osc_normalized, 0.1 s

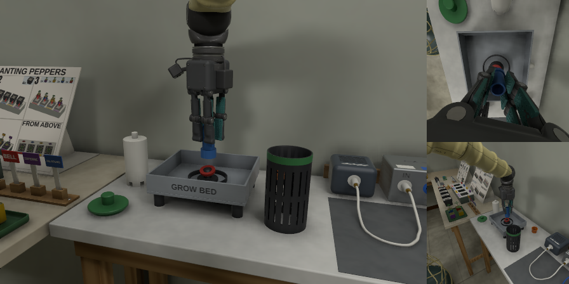R 840 75 942, 0 0 -100, 100 10 0, 22. Camera 353 -342 1099, 74 62 -27, 64 -77 0

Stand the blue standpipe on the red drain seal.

[-0.003, -0.001, -0.029, -0.003, 0.006, 0.013, 0.79]
